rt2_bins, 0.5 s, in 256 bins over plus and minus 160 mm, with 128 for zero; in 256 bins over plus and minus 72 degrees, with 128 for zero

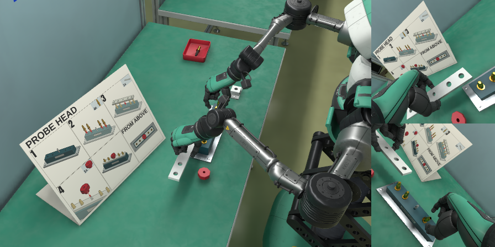R 504 99 92, -3 0 -100, 94 34 -3, 19, tips 15 23 124, 15 71 126, 6 43 74, -10 41 66, -21 39 59. L 513 350 109, 0 0 -100, -100 -7 0, 17, tips 15 -24 124, 15 -67 125, 7 -45 63, -10 -43 56, -22 -42 51. Base. Camera 203 1074 1036, 28 -64 -71, -92 -40 0

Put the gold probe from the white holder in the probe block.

0 128 128 140 128 128 128 206 128 128 128 128 128 128 128 128 128 128 128 128 128 128 128 128 128 128 128 128 128 250 128 128 128 128 128 128 128 128 128 128 128 128 128 128 128 128 128 128
